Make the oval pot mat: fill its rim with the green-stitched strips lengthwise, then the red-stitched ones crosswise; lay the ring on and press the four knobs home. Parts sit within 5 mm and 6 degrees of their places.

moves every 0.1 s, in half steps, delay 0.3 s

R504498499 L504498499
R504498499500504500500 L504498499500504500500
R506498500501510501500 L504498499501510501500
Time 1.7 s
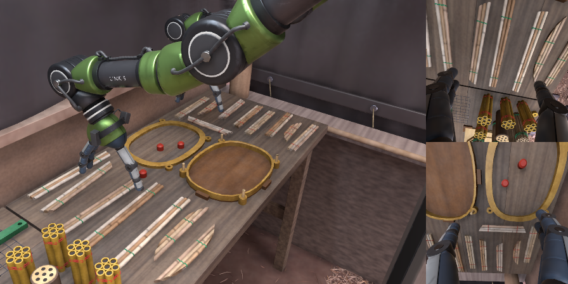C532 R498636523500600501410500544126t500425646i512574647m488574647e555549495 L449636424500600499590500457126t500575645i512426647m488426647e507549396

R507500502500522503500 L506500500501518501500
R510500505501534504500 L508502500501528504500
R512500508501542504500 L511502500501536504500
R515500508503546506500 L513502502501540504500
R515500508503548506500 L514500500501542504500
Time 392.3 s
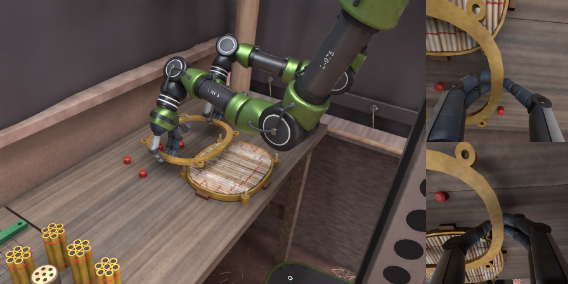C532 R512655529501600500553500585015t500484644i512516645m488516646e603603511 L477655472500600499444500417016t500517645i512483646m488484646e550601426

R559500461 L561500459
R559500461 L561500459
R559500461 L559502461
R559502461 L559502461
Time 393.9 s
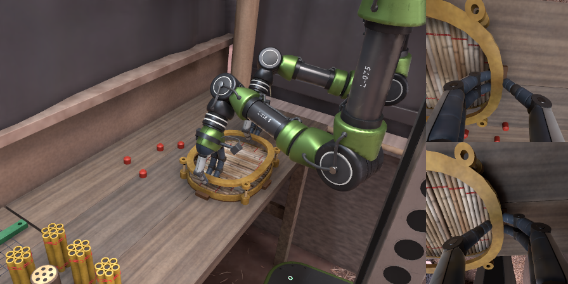C532 R540656510501600500553500585015t500484644i512516645m488516646e632604501 L506657453500600500444500417016t500517645i512483646m488484646e573605403

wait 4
R500502500 L503502500
R500506503 L501504501
R500510503 L501508501
R501510501 L500510500
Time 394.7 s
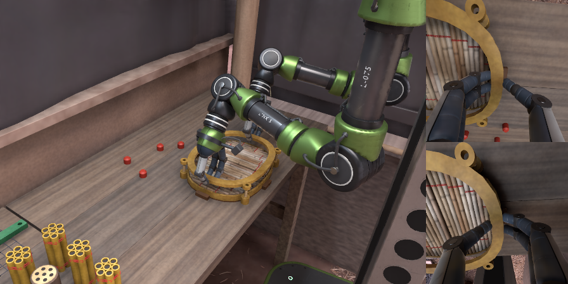C532 R541657510501600500552500585015t500484644i512516645m488516646e633604501 L506657453500600500444500417016t500517645i512483646m488484646e573605403

R501510501 L501510499
R501508501 L501508499
hold
L501504499
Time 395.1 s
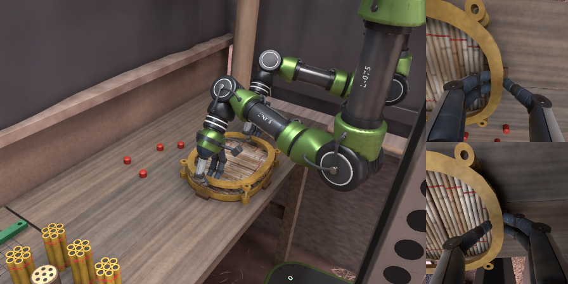C532 R540658510501600500553500585015t500484644i512516645m488516646e632604501 L506659453500600500444500417016t500517645i512483646m488484646e573605403

Rm500491497
hold
hold
R501502499
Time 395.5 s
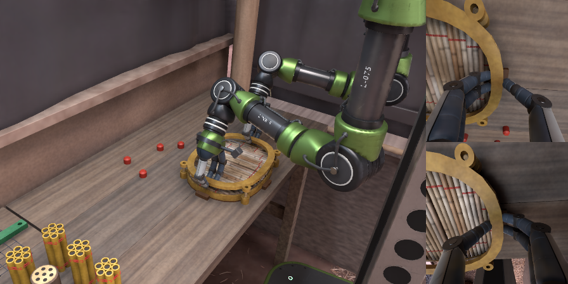C532 R540659510501600500553500585015t500484644i512516645m488516646e632604501 L506659453500600500444500417016t500517645i512483646m488484646e573605403

L501502499
R503506497 L501504499
R503506497 L501506499
R501508499 L501506499
R501506499 L501506499
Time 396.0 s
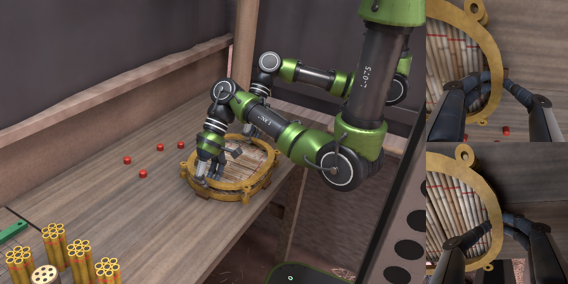C532 R540659510501600500553500585015t500484644i512516645m488516646e632604501 L506660453500600500444500417016t500517645i512483646m488484646e573605403

R501504499
L501502499
hold
hold
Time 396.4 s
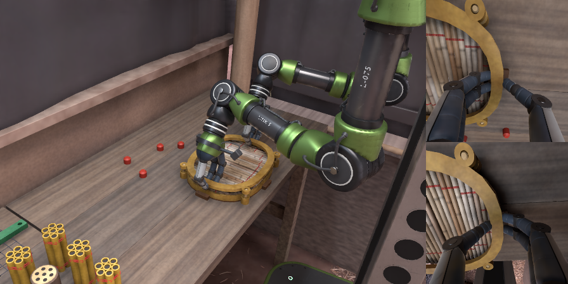C532 R540661510501600500552500585015t500484644i512516645m488516646e632604501 L506661453500600500444500417016t500517645i512483646m488484646e573605403

hold
R503502500 L501502499
R503504500 L501504499
hold
R500504500t500507498i500496499m500493498 L503504500t500494498i500507498m500505498
Rt500502499i500498499m500498499 Lt500498499i500502499m500502499
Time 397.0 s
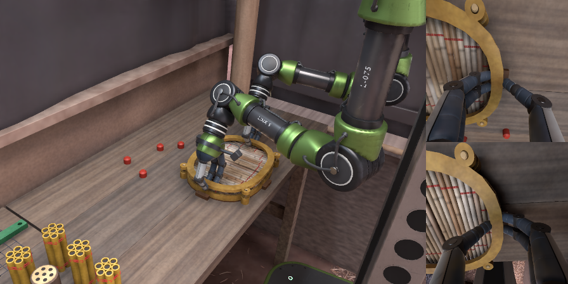C532 R541661510501600500552500585015t500484644i512516645m488516646e632604501 L506661453500600500444500417016t500517645i512483646m488484646e573605403

Rt500499500i500501500m500501500 Lt500501500i500499500m500499500
Rt500498500i500502500m500502500 Lt500502500i500498500m500498500
Rt500497500i500503500m500503500 Lt500503500i500496500m500496500
Rt500496500i500504500m500504500 Lt500504500i500495500m500495500
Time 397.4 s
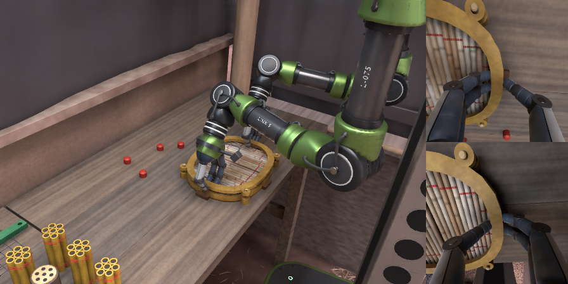C532 R540662510501600500553500585017t500483645i512517645m488517646e632604501 L506662453500600500444500417018t500518645i512483646m488484646e573605403

Rt500494500i500504500m500505500 Lt500504500i500494500m500495500
Rt500495501i500504501 Lt500504500m500496500
Rt500495501i500503501m500503500 Lm500497501
Rt500496501 Lt500502501
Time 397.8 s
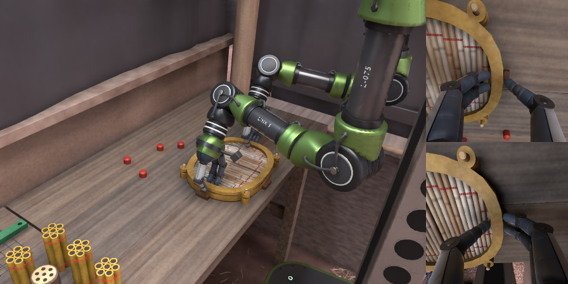C532 R540662510501600500553500585025t500479645i512520646m488521646e632604501 L506662453500600500444500417026t500522645i512478646m488479646e573605403

Rt500496501
Rt500499500i500501500 L501500499
Rt500501500 Lm500498500
Li500500501
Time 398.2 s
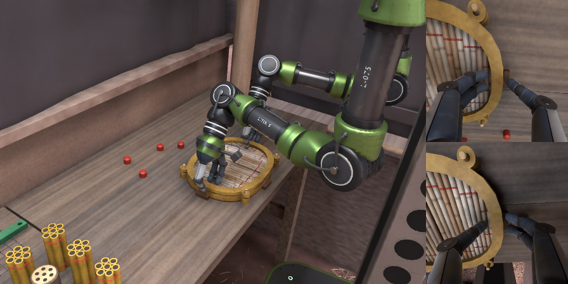C532 R540662510501600500553500585032t500474646i512524646m488523646e632604501 L506662453500600500444500417032t500525646i512476646m488477646e573605403

hold
Lm500498501
L501500499m500499500
R501496499 L501498499m500501500
R501486499 L501490499
R499472499 L500480500
R476462498 L490468504500504500500
R451458497500502500500 L476460509500508500500
R425466496500504500500 L459464514500514500500
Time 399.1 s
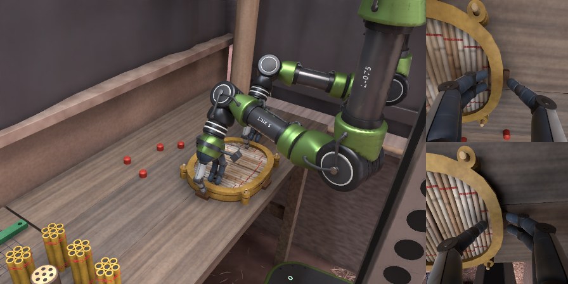C532 R540661510501600500553500585032t500475645i512524646m488524646e632604501 L506661453500600500444500417032t500525646i512476647m488476646e573605403

R410476497500506500500 L443472521500518500500
R403488496500508500500 L436484522500520500500
R400492496 L433492525501520501500
R401496494501506501500 L431496523501520501500
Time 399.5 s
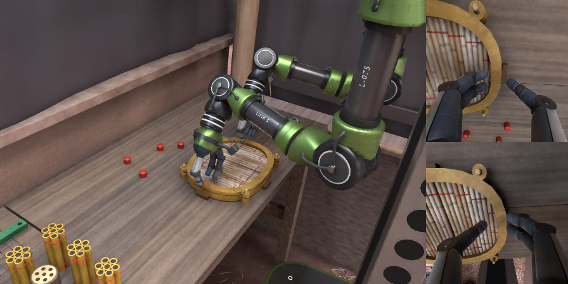C532 R533655510501600500554499584032t500475645i512524646m488524646e624605504 L502656455500600500440500420032t500525646i512475647m488476646e570605406

R400498496500506503500 L431496523500522503500
R400500496500508503500 L430496525499522501500
R401500494 L433498525499522501500
R400498493500506500500 L433498525500522500500
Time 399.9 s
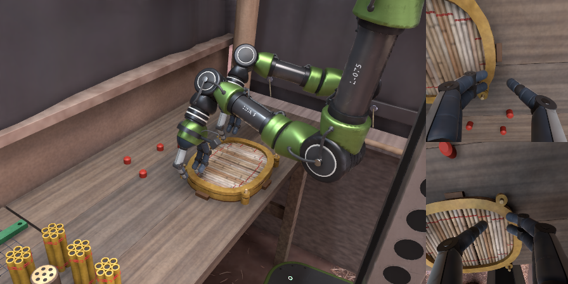C532 R517654509501600500556499583032t500475645i512524646m488524646e609604507 L492655459500600500432500427032t500525646i512475647m488476646e564605411

R400498490500506500500 L433500525501522501500
R398500491500508500500 L433504525501522501500
R400504493 L433510525501522501500
R403510496500506503500 L434516523501520501500
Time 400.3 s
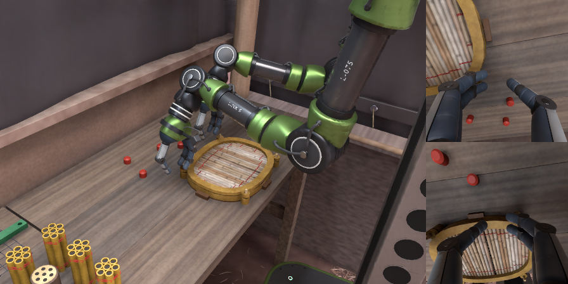C532 R501655509501600500559499580032t500475645i512524646m488524646e595602509 L481655462500600500424500436032t500525646i512475647m488476646e558603417

R404518497500506503500 L434520523501520501500
R405522499500508503500 L436524522501520501500
R407524497 L438526522501520501500
R417528496501506501500 L450532520501516501500
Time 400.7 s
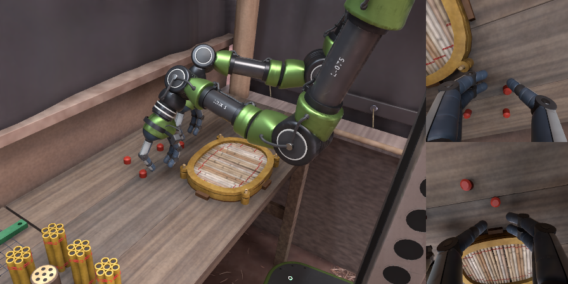C532 R485656508502600500562499578032t500475646i512524646m488524646e580596510 L470657466500600500417500445032t500525646i512475647m488476646e551602422

R432534498 L464534514501512501500
R458534499 L480534508
R480532499 L491528503
R496528498 L500522500
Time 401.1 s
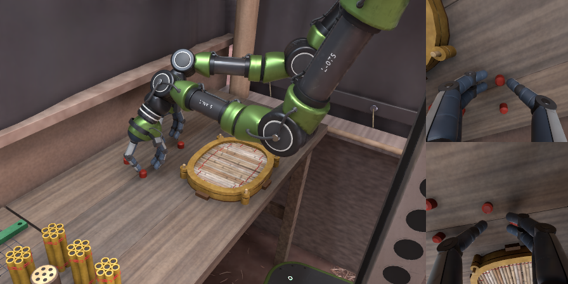C532 R471660507501600500565499576032t500475646i512524646m488524646e565588511 L461661470500600500412500453032t500525646i512476647m488476646e544599425

R501522499 L501518499499500501500
R503516500 L503512500
R503508500
hold
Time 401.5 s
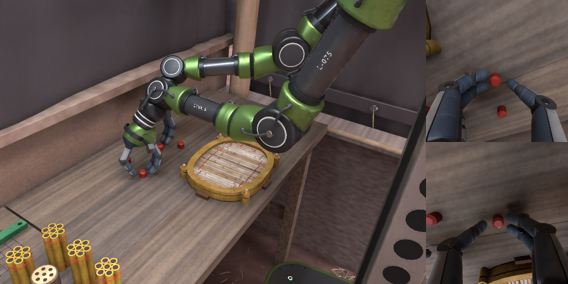C532 R467666507501600500565499576032t500475646i512524646m488524646e561585511 L459666470500600501411500455032t500525646i512475647m488476646e543599426

hold
hold
R503496497t500504500i500496500m500497500 L501498501t500496499i500504499m500504500
R504494496t500505498i500496499 L500496503t500494498i500505498m500503499
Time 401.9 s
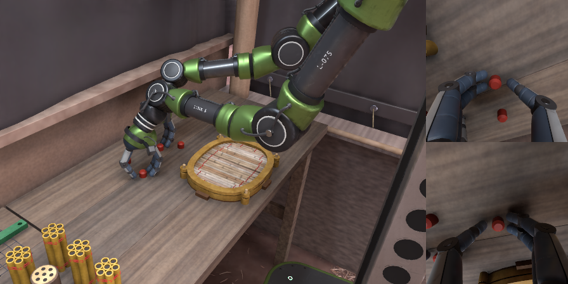C532 R467667507501600500565499576032t500475646i512524646m488524646e560584511 L459667470500600500411500455032t500525646i512475647m488476646e543599426

Rt500503500i500497500 Lt500496500i500504500m500503500
Rt500504500i500496500m500496500 Lt500496500i500504500m500504500
Rm500496501 Lt500497501i500503501
Rt500504500i500496500m500496500 L503498500t500496500i500505500m500504500
Rt500504500i500496500m500495500 Lt500496500i500505500m500504500
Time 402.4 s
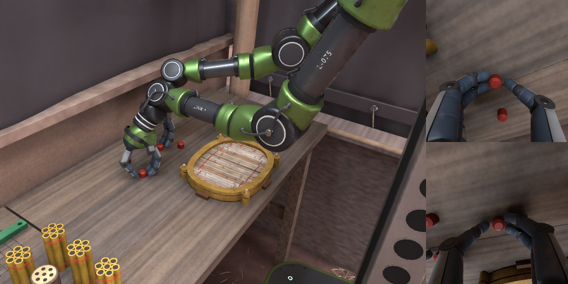C532 R467667507501600500565499576025t500479645i512520646m488521646e561585511 L458667471500600500411500455024t500521645i512480646m488480646e543598427

Rt500502500i500498500m500498500 Lt500498500i500502500m500501500
Rt500509497i500493498m500492498 Lt500490496i500507497m500507497
Rt500517492i500487495m500486494 Lt500483492i500512495m500512495
Rt500520490i500485493m500484493 Lt500483492i500513495m500513495
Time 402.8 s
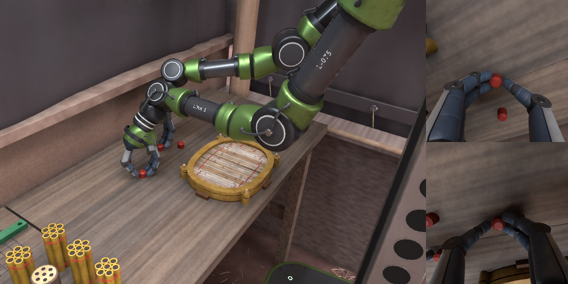C532 R467667507501600500565499576016t500483645i512516646m488516647e561585511 L459667471500600500411500455016t500517645i512484647m488484646e543598427

Rt500516493i500487495m500486494
Rm500485494 Li500514495m500514495
hold
Rt500514494
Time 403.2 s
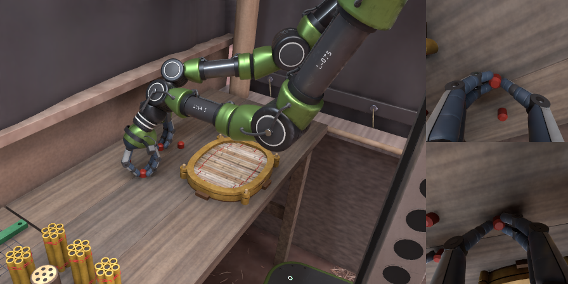C532 R467667507501600500565499576011t500487643i512514645m488515646e561585511 L459667471500600500411500455011t500514644i512485646m488485646e543598427

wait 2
R503482500 L503486500
R507466499 L504472499
R524446496t500513495 L517452495
R547434492 L533440488
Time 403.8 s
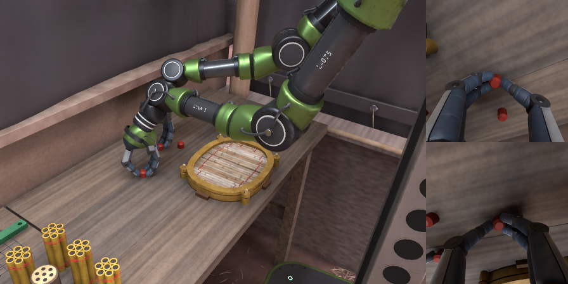C532 R467667507501600500565499576011t500486644i512514646m488515646e561585511 L459667471500600500411500455011t500514644i512486646m488485646e543598427

R573432487501500499500 L551434482501502499500
R590438482 L567438475
R600446480503500497500i500489496m500487495 L576444473t500486494i500512495
R602454481 L580452474500502497500
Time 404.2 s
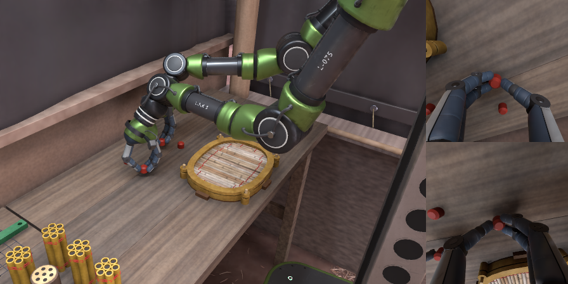C532 R471659506501600500565500576011t500486644i512514646m488514646e569591510 L461660470499600500411500455011t500514644i512486646m488485646e547600424

R605466481503500497500 L581462473
R608480481503500497500 L584472473
R612488479503500497500 L587482470502500496500
R614492478503500497500t500512495i500490496 L590490470
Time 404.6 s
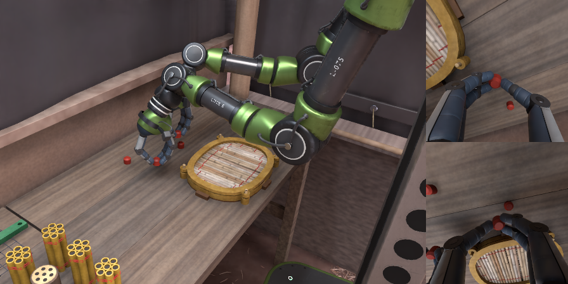C532 R485651503501600501565498576011t500486644i512514646m488514646e585598508 L472652466500600501410500456011t500514644i512486646m488485646e556603418

R614494478503500497500m500488495 L593494467502502496500
R614498478504500496500 L593498465
R612498479 L592498466499502496500
R611498478504500499500 L592498466
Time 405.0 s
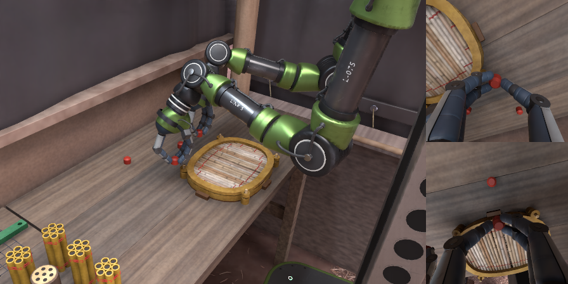C532 R502649500502600503565497576011t500486644i512514646m488514646e601603506 L486649462501600502410502456011t500514644i512486646m488485646e565605410

R612498479504500499500 L592498469502502496500
R612498479504500499500 L592498469502502496500
R614498478503500497500 L592498469
R612498479503500497500 L592496466502502496500
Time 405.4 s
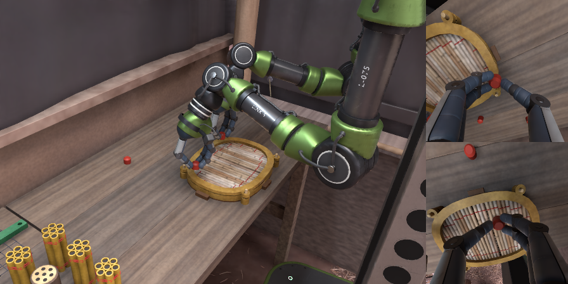C532 R520649497503600505565494575011t500486644i512514646m488514646e617605505 L500649457503600501410503457011t500514644i512486646m488485646e575605401

R612500479503500497500 L592496466
R610502479 L590498467
R602504481 L583500469
R591504483 L574502471
